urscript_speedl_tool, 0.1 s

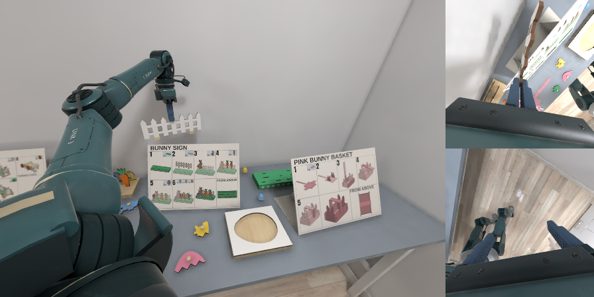R 458 170 -167, 0 100 0, 75 0 -66, 110. L -218 201 611, -1 100 0, 45 0 -89, 5. Base. Head 41 30. Camera 589, 0 50 87, 100 0 0

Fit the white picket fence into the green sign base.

speedl(in_tool([0.000, 0.000, 0.000, 0.00, 0.00, 0.00]), a=5) # right
rq_move(0) # right
speedl(in_tool([0.000, 0.000, 0.000, 0.00, 0.00, 0.00]), a=5) # left
rq_move(254) # left
set_base([0.228, -0.165, -0.32])
set_head([0.00, 0.00])
